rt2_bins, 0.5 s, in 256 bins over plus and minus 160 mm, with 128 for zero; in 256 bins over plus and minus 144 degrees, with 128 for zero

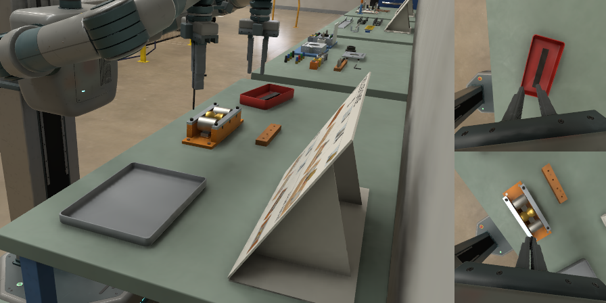R 484 -37 152, 0 1 -100, 76 -65 0, 4. L 516 359 116, 0 0 -100, 98 18 0, 32. Base. Camera 986 -1113 467, -33 86 -39, 93 37 5

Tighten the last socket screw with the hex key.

0 128 125 128 128 128 134 255 128 128 128 128 128 128 191 128 128 128
